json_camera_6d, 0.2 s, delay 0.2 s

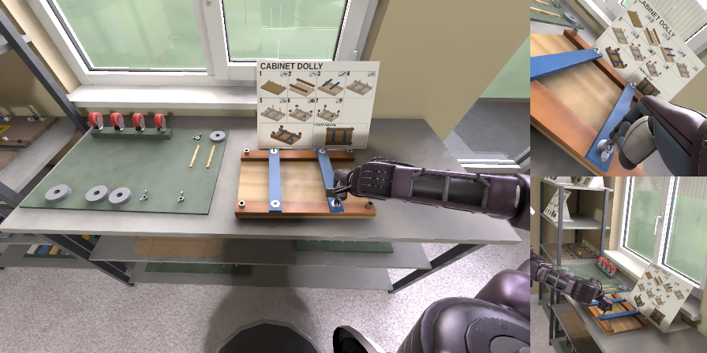R 198 50 595, 0 66 76, 0 -76 66, 0, tips 18 36 68, 15 36 103, 5 37 63, -9 34 56, -19 33 50. Base. Head -15 49. Camera 554, 0 -66 -75
{"arm": {"position": [0.198, 0.050, 0.595], "rotation": [-1.000, 0.001, 0.002, 0.000, -0.755, 0.656], "gripper": 0.000, "thumb": [0.018, 0.036, 0.068], "index": [0.015, 0.036, 0.103], "middle": [0.005, 0.037, 0.063], "ring": [-0.009, 0.034, 0.056], "little": [-0.019, 0.033, 0.050]}, "base": [0.000, 0.000, 0.000], "head": [-0.261, 0.854]}

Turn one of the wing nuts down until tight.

{"arm": {"position": [0.217, 0.063, 0.584], "rotation": [-1.000, 0.001, 0.004, 0.002, -0.755, 0.655], "gripper": 0.000, "thumb": [0.018, 0.037, 0.067], "index": [0.014, 0.040, 0.104], "middle": [0.005, 0.037, 0.063], "ring": [-0.008, 0.033, 0.056], "little": [-0.019, 0.032, 0.051]}, "base": [0.000, 0.000, 0.000], "head": [-0.259, 0.854]}
